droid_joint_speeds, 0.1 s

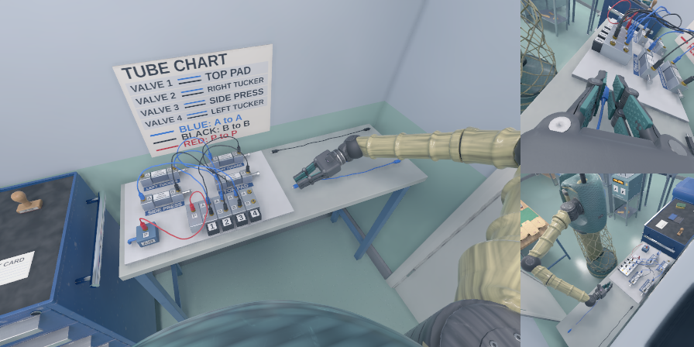R joints 87 68 59 91 -14 -60 58, 660 -358 70, -6 90 -43, 99 11 10, 14. Torso joints 768. Base. Head -18 47. Camera 126 -27 766, 65 -21 -73, -31 -95 0

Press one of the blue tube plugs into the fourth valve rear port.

[0.44, 0.09, -0.10, 0.43, -0.87, 0.12, -0.19, 1.00, 0.001, 0.000, 0.000, 0.00, 0.00, 0.00]
